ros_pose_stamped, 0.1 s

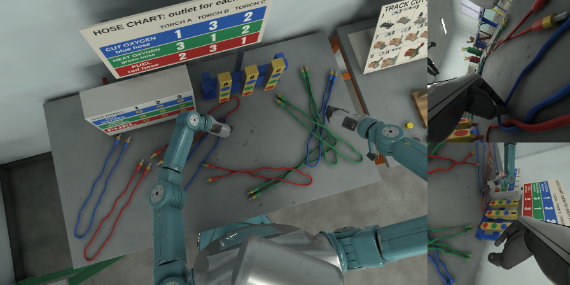R 450 -396 253, 57 -30 -77, 47 89 0, 9, tips 15 29 124, 15 63 125, 6 44 74. L 547 -45 16, 32 -33 -89, 64 77 -6, 0, tips 14 -39 125, 17 -51 126, 6 -44 72. Base. Camera 264 85 1274, 18 -5 -98, -26 -96 0
right_pose: {position: {x: 0.4495, y: -0.3960, z: 0.2529}, orientation: {x: 0.225, y: 0.913, z: -0.083, w: 0.331}}
right_gripper: {position: 0.0094}
right_thumb: {thumb_x: 0.0151, thumb_y: 0.0291, thumb_z: 0.1242}
right_index: {index_x: 0.0152, index_y: 0.0632, index_z: 0.1250}
right_middle: {middle_x: 0.0062, middle_y: 0.0438, middle_z: 0.0744}
left_pose: {position: {x: 0.5466, y: -0.0451, z: 0.0155}, orientation: {x: 0.325, y: 0.916, z: -0.105, w: 0.210}}
left_gripper: {position: 0.0000}
left_thumb: {thumb_x: 0.0143, thumb_y: -0.0386, thumb_z: 0.1252}
left_index: {index_x: 0.0168, index_y: -0.0511, index_z: 0.1255}
left_middle: {middle_x: 0.0064, middle_y: -0.0440, middle_z: 0.0718}
base: {forward: 0.0000, left: 0.0000, turn_left: 0.000}

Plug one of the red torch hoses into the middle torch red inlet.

right_pose: {position: {x: 0.4497, y: -0.3960, z: 0.2530}, orientation: {x: 0.225, y: 0.913, z: -0.083, w: 0.331}}
right_gripper: {position: 0.0097}
right_thumb: {thumb_x: 0.0152, thumb_y: 0.0290, thumb_z: 0.1242}
right_index: {index_x: 0.0149, index_y: 0.0639, index_z: 0.1251}
right_middle: {middle_x: 0.0061, middle_y: 0.0436, middle_z: 0.0744}
left_pose: {position: {x: 0.5461, y: -0.0454, z: 0.0149}, orientation: {x: 0.325, y: 0.916, z: -0.106, w: 0.210}}
left_thumb: {thumb_x: 0.0194, thumb_y: -0.0730, thumb_z: 0.1086}
left_index: {index_x: 0.0238, index_y: -0.0188, index_z: 0.1073}
left_middle: {middle_x: 0.0064, middle_y: -0.0440, middle_z: 0.0691}
